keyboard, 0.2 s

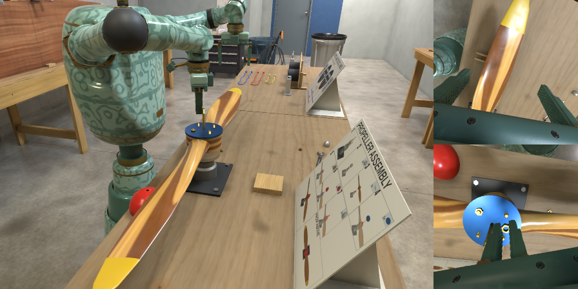R -56 334 932, -1 100 0, -11 0 99, 12. L 76 264 1326, 0 100 0, 99 0 -12, 110. Base. Camera 1433, 0 44 90, 100 0 0

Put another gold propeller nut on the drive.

R> a1 f20 q5 x5
